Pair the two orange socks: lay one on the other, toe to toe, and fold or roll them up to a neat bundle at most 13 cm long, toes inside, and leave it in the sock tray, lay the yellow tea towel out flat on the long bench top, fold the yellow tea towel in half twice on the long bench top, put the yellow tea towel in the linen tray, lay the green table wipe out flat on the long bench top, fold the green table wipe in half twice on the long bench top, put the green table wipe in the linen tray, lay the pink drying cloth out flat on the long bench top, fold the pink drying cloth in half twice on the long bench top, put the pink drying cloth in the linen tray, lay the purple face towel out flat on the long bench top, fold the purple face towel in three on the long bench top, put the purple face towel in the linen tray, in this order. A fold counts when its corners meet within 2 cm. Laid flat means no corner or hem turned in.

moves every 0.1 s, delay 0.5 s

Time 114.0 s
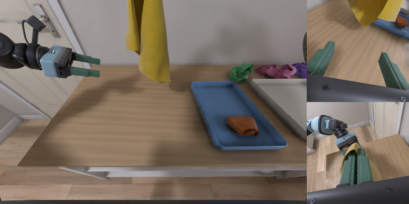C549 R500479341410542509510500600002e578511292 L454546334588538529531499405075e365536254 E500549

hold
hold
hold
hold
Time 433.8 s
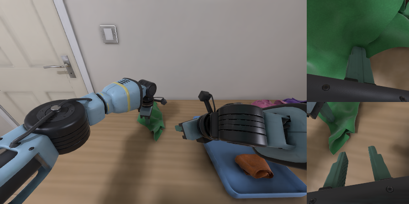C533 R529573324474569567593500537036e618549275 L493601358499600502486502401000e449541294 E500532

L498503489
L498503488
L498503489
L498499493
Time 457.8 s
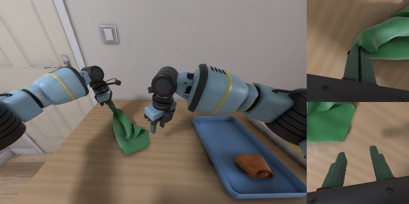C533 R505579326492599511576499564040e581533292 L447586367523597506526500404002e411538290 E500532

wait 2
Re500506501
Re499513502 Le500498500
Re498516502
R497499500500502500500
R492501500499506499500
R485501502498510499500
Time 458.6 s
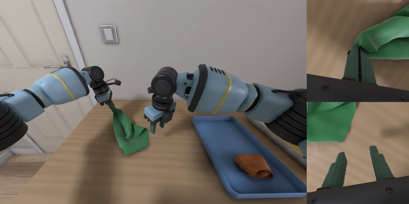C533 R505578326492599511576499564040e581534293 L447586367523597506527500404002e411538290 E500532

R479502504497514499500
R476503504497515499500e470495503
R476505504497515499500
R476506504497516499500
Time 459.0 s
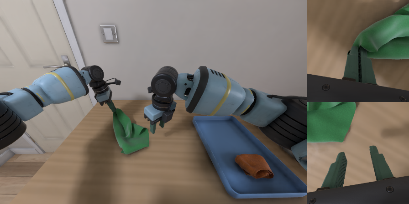C533 R504578326492599511578500563040e578538293 L447585367523597506527500404002e411537290 E500532

R475507504497516499500
R475508503498515499500
R475509503498514499500
R475511504498513499500
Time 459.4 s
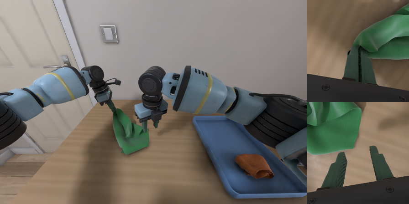C533 R494579327496600507590501543040e567536294 L447585366523597506527500404002e411537290 E500532

R475514505498512499500
R479514504498510499500
R485511502499507500500
R492506502500504500500
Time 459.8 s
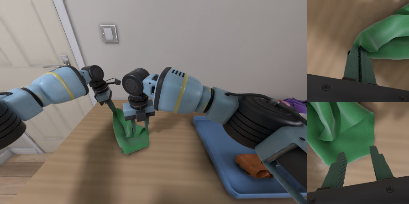C533 R483583329499600503598500521040e552538294 L447585366523597506527500404002e411537290 E500532

R497502501 L500500500
hold
hold
hold
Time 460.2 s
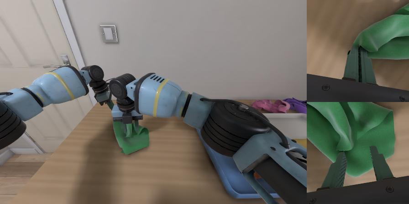C533 R474588331501600500600499506040e540540291 L447585366523597506527500404002e411537290 E500532

R500504501
R500509502
R500513502
R499515502e499505499
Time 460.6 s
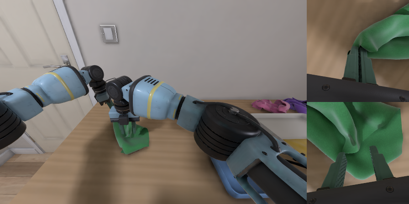C533 R473589331501600500600499505040e538540291 L447585366523597506527500404002e411537290 E500532

R499516501
R500515501
R500512501
R500508501
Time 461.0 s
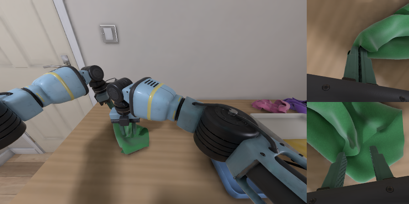C533 R473593332501600500600499505040e538542291 L447585366523597506527500404002e411537290 E500532

hold
hold
R501500500500500500495
hold
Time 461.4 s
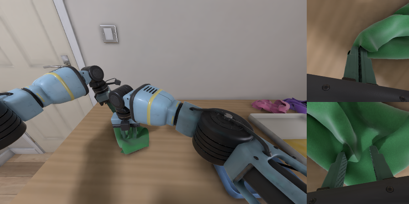C533 R473598332501600500600499505040e538545291 L447585366523597506527500404002e411537290 E500532

R500500500
hold
hold
R500500500500500500493
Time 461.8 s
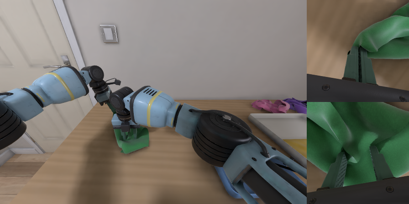C533 R473599332501600500600499505035e538546291 L447585367523597506527500404002e411537290 E500532

hold
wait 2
R500500500500500500493
hold
hold
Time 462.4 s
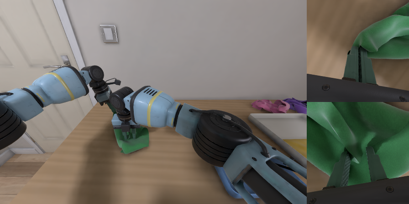C533 R473599332501600500600499505028e538546291 L447585367523597506527500404002e411537290 E500532

hold
R500500500500500500493
hold
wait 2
R500500500500500500495
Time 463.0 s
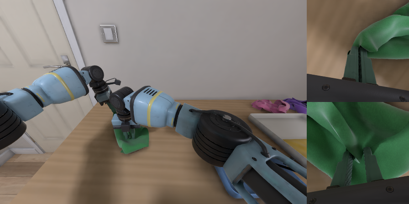C533 R473599332501600500600499505021e538546291 L447585367523597506527500404002e411537290 E500532

hold
hold
hold
hold
hold
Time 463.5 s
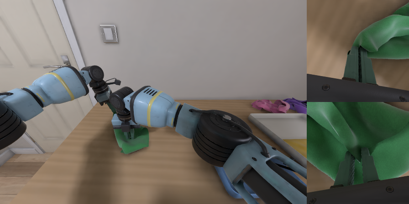C533 R473599332501600500600499505007e538546291 L447585367523597506527500404002e411537290 E500532

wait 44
R500500500500500500495
hold
hold
hold
hold
hold
hold
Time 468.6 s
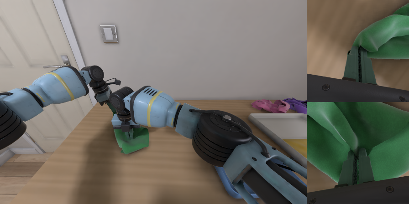C533 R473599332501600500600499505002e538546291 L447585367523597506527500404002e411537290 E500532

hold
R504492502501497499500 L501493501501501501500
R508483505503494498500 L503485502503501501500
R512474507504491497500 L506477502505501502500
R513470508505489496500 L506474501506502502500
R515467509505489495500 L505471502506502502500
R515467509505488495500e508477500 L505471503506501502500
R515468510505488495500 L507471504506501502500
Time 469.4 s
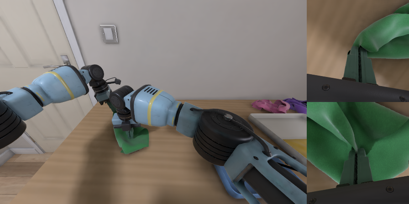C533 R475594333503600503599497511002e539544291 L448581367522597509526503403002e411536290 E500532

R516469511506488495500 L507471504506502502500
R516470511506487495500 L507473503506502502500
R517469512506487495500 L507472502507502502500e501483496
R517470512506487495500e513481498 L508473502507502503500
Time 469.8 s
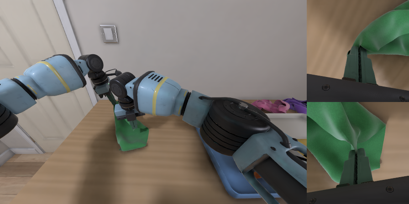C533 R482581337508599512595489528002e543536292 L450569368519597518523513404002e410531289 E500532

R517470512506487495500 L509474502507501503500
R516470512506487495500 L509475503507502502500
R515474512506487495500 L508478502507502502500
R515473513506487495500 L508478502507502502500
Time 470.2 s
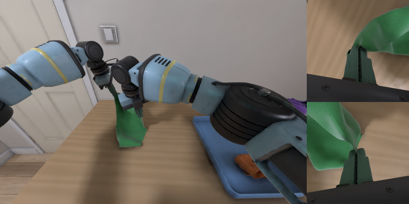C533 R488569341511597521589480542002e547527291 L453558369517595525520522405002e411524288 E500532

R514473513506487495500 L509478501507502502500
R515474513506487495500 L510480501507501503500
R516476512506487495500e516486496 L511481502507501503500
R517476513507487495500 L510482502507502502500
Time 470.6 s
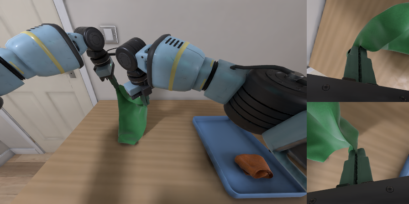C533 R495557347513594533577470556002e553521291 L457548370514593535517532407002e413518287 E500532

R516476513506487495500 L510482501507502502500
R515477513506487496500 L509482501507502502500
R515478513506487496500 L510482501507502502500
R516478513507486495500 L510483501507501503500
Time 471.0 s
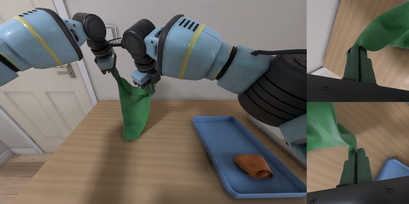C533 R502546352513589543562459567002e558515289 L461539371511589544514542410002e415514286 E500532

R516478514507486495500 L510483501507501503500
R516478514506487495500 L509483500507502502500
R515477513506487495500 L510483500507502502500
R514477512506487495500 L510482501507502502500
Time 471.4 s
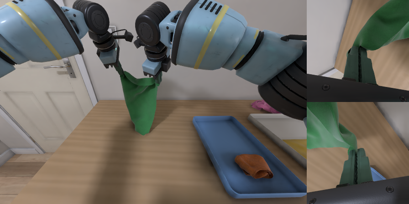C533 R509536358509584553545449573002e565511288 L465531372510585552510552415002e416511285 E500532

R515477512507487495500e514493494 L511482501507502503500e506490496
R514478514507487495500 L510483501507501503500
R513478514506487495500 L510483500507501502500
R509482511504490497500 L508487500505502501500
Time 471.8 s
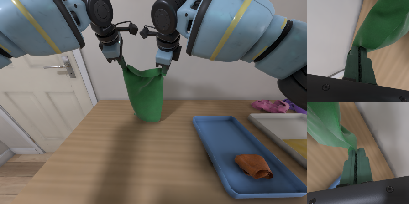C533 R516526364503578562525439575002e571509287 L469524372508579561506560421002e417508284 E500532

R507488507503494498500 L504491500504501501500
R503494503502497499500 L502495501
R501498501
hold
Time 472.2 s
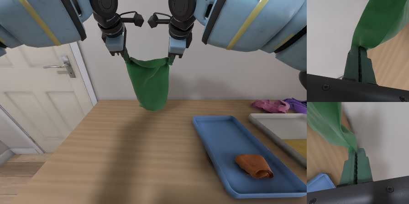C533 R522516370496572569506431572002e576506285 L474516372507573568502568427002e420504282 E500532

hold
hold
hold
hold
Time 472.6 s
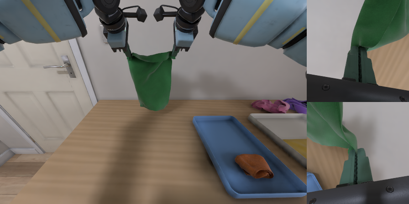C533 R524513371493570571500429570002e577506284 L475513372507570571501571430002e421503282 E500532

hold
hold
hold
hold
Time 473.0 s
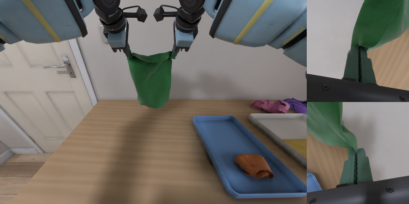C533 R524513372493570571500429570002e577506284 L475514372507570571501571430002e421503282 E500532

hold
hold
hold
hold
